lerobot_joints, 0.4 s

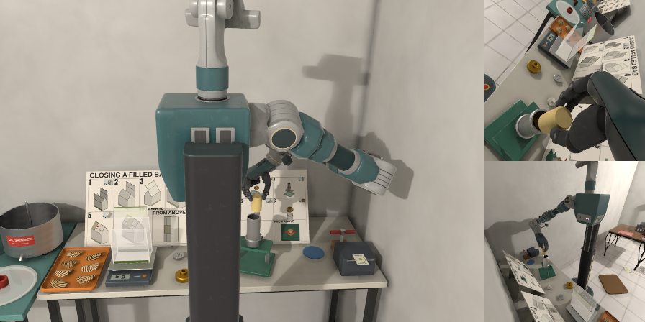R joints 18 59 -33 119 86 -70 -52, 374 -153 1043, 0 -2 -100, 1 100 -2, 30, tips 15 23 124, 24 67 126, 6 68 125, -10 43 56, -22 42 51. Torso joints 897. Base. Camera -869 -4 1688, 92 -7 -38, -7 -100 2
{"j1.pos": 18.5, "j2.pos": 58.9, "j3.pos": -33.5, "j4.pos": 118.7, "j5.pos": 86.0, "j6.pos": -70.3, "j7.pos": -51.6, "grip.pos": 31, "thumb_x.pos": 14.9, "thumb_y.pos": 22.9, "thumb_z.pos": 124.5, "index_x.pos": 24.1, "index_y.pos": 66.8, "index_z.pos": 125.8, "middle_x.pos": 6.0, "middle_y.pos": 68.2, "middle_z.pos": 125.1, "ring_x.pos": -10.1, "ring_y.pos": 43.4, "ring_z.pos": 55.8, "little_x.pos": -21.8, "little_y.pos": 41.7, "little_z.pos": 51.1, "t1.pos": 896.9, "forward.pos": 0.0, "left.pos": 0.0, "turn_left.pos": 0.0}

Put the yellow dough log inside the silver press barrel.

{"j1.pos": 18.5, "j2.pos": 57.4, "j3.pos": -34.8, "j4.pos": 118.0, "j5.pos": 84.9, "j6.pos": -70.5, "j7.pos": -52.8, "grip.pos": 16, "thumb_x.pos": 15.9, "thumb_y.pos": 34.8, "thumb_z.pos": 122.3, "index_x.pos": 23.0, "index_y.pos": 60.1, "index_z.pos": 124.3, "middle_x.pos": 6.0, "middle_y.pos": 63.5, "middle_z.pos": 124.1, "ring_x.pos": -10.2, "ring_y.pos": 43.7, "ring_z.pos": 55.5, "little_x.pos": -21.4, "little_y.pos": 41.7, "little_z.pos": 51.1, "t1.pos": 897.0, "forward.pos": 0.0, "left.pos": 0.0, "turn_left.pos": 0.0}
